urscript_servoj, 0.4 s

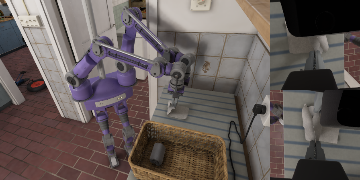R joints -44 46 102 3 89 -91, 438 288 90, -10 5 -99, 71 70 -4, 2. L joints 28 14 122 10 92 -74, 381 351 88, -3 -17 -99, -71 -69 14, 2. Torso joints 327. Camera 1007 -160 715, -76 29 -58, 41 91 -8
servoj([-0.7636, 0.8001, 1.7792, 0.0516, 1.5571, -1.5813]) # right
rq_move(248) # right
servoj([0.4931, 0.2506, 2.1340, 0.1726, 1.6045, -1.2929]) # left
rq_move(248) # left
set_torso([0.327])

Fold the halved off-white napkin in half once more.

servoj([-0.7630, 0.9351, 1.7059, 0.0553, 1.6055, -1.5769]) # right
rq_move(242) # right
servoj([0.5175, 0.4038, 2.1284, 0.2006, 1.7265, -1.3131]) # left
rq_move(239) # left
